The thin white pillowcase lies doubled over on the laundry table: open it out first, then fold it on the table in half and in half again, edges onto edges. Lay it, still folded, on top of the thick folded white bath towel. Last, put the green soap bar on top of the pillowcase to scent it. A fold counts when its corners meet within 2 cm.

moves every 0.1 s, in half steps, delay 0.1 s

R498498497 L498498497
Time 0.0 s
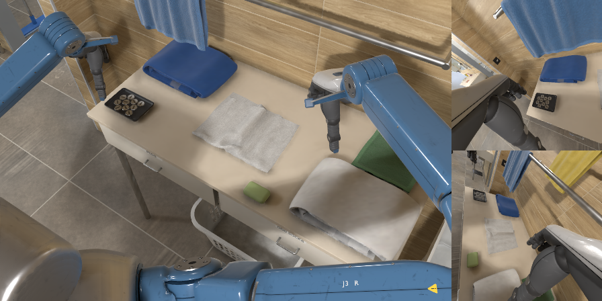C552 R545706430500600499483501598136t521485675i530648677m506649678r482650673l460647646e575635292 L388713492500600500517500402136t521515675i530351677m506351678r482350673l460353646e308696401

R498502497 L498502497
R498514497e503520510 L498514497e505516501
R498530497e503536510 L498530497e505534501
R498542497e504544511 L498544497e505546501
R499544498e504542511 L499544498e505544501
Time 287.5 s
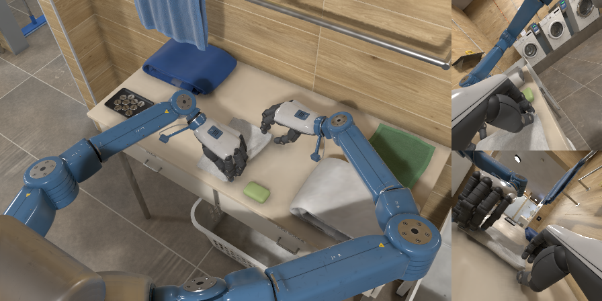C552 R517783487461588527428453551033t521537678i529591678m506592678r482592673l461595655e582724352 L480785448522596485421527555000t519444677i531427679m505427678r482430673l461427655e364731405

R473442537486502476500t500504499
R461450556486502476500t500505499
R449466570486500480500
R440482580490500483500e433522610
R436492580494500485500e427512609
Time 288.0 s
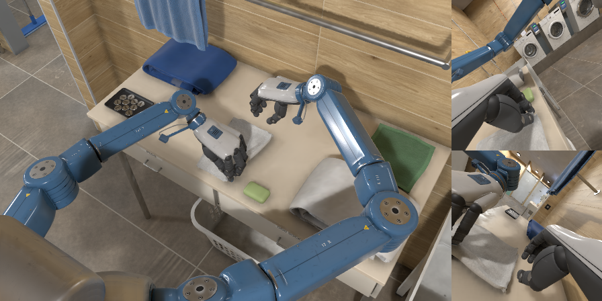C552 R507774503479597513421475556028t521542677i529591678m506592678r482592673l461595655e571728374 L480785448522596485421527555000t519444677i531427679m505427678r482430673l461427655e364730405

R435494578495500487500e421506605
R435494578495500487500
R437496577495500487500
R442498570496500489500
R450498558498500489500
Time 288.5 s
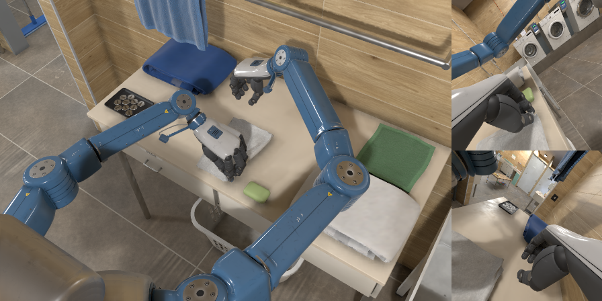C552 R492774525490599505419489557028t521542677i529591678m506592678r482592673l461595655e548727401 L480785448522596485421527555000t519444677i531427679m505427678r482430673l461427655e364730405

R468496536
R484496512502500496500
hold
hold
hold
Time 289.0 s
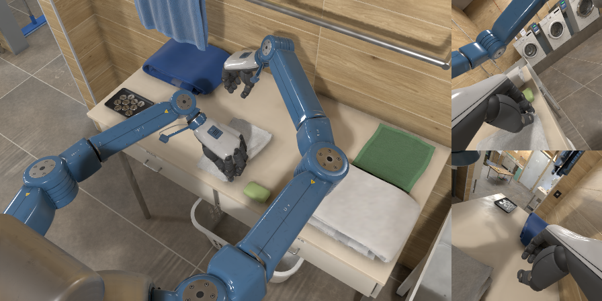C552 R488774530493600505419492558028t521542677i529591678m506592678r482592673l461595655e542726406 L480785448522596485421526555000t519444677i531427679m505427678r482430673l461427655e364730405

hold
hold
R497498499
hold
hold
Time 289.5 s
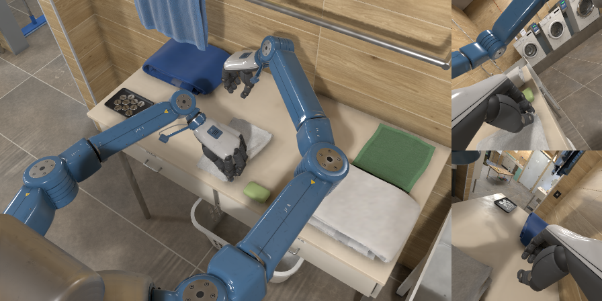C552 R488774530493600505419492557028t521542677i529591678m506592678r482592673l461595655e542727406 L480785448522596485421527555000t519444677i531427679m505427678r482430673l461427655e364730405

hold
R492500475496500493500 L498496497503500501500
R485506451491500485500e510488494 L497496495507500500500
R476508433486500480500e512484493 L498496492509500499500
R475512424484500477500e509488495 L497496495511500498500
R477526430486500480500e505496497 L498496497511500498500
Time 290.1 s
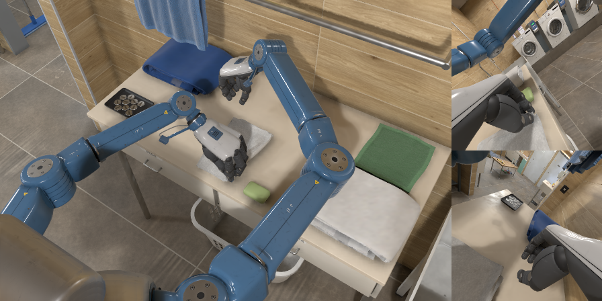C552 R485776519505600497419505558028t521542677i529591678m506592678r482592673l461595655e547723403 L480785448522597490421524557000t519444677i531427679m505427678r482430673l461427655e361730406

R482538443488500484500 L498498497508500498500
R490540464490500492500 L498498497506500499500
R496536481 L498498497504500500500
R499518491
R497502495
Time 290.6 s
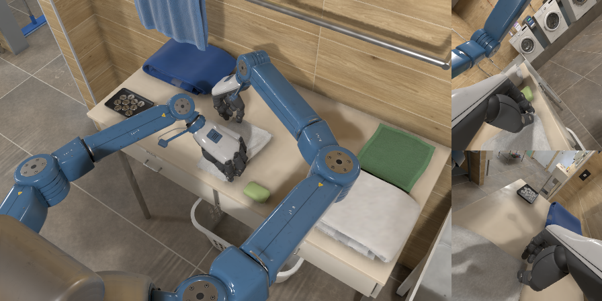C552 R483786508514598490420518557028t521542677i529591678m506592678r482592673l461595655e549725401 L480785448522597496421520558000t520444677i531427679m505427678r482430673l461427655e358729406

hold
hold
R499498498
hold
R501498497
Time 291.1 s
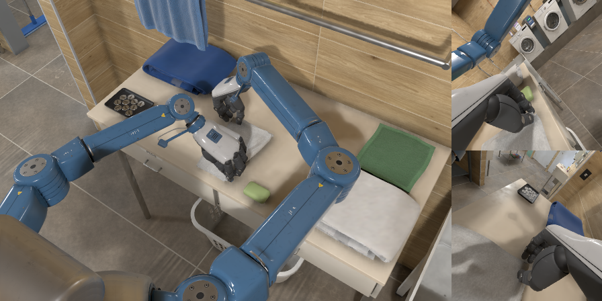C552 R483786508514598490420517557028t521542677i529591678m506592678r482592673l461595655e548725401 L480785448522597496421521558000t520444677i531427679m505427678r482430673l461427655e358729406

L501496497502500499500
hold
hold
hold
R499498498
R499502498
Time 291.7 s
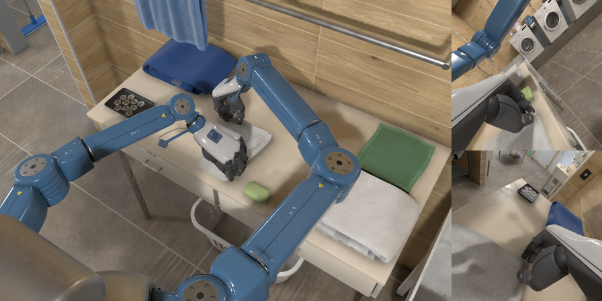C552 R483786508514598490420517557028t521542677i529591678m506592678r482592673l461595655e548725401 L480785448523597496421521558000t520444677i531427679m505427678r482430673l461427655e358729406

R498506497
R498506497
R497504499
R497504499
R496506498
